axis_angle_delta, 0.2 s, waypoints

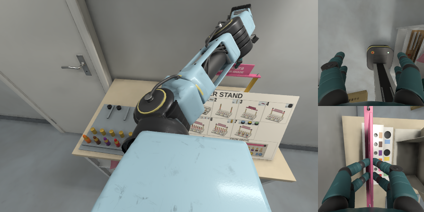R -248 -716 248, -24 10 -97, 0 99 10, 0, tips 19 -8 130, 19 8 131, -19 7 130, -19 -8 130. L 382 149 62, 0 0 -100, 0 -100 0, 112, tips 19 66 131, 19 -66 131, -19 -66 131, -19 66 131. Base. Head -83 48. Camera 60 -79 601, 8 -66 -75, -99 -12 0

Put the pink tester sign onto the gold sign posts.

right position: 0.0 0.0 -0.1; rotation: 0.10 -0.99 0.05 0.2; gripper: 0.4; thumb: 0.0 -0.4 0.0; index: 0.0 0.4 0.0; middle: 0.0 0.4 0.0; ring: 0.0 -0.4 0.0
left position: 0.0 0.0 0.0
base: 0.0 0.0 0.0
head: 0.1 0.0
